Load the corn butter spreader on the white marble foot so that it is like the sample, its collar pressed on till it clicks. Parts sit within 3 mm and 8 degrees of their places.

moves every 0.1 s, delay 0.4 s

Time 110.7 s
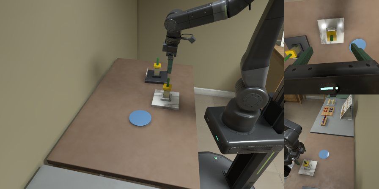C537 R532611452500600500481500402110e601508409

done
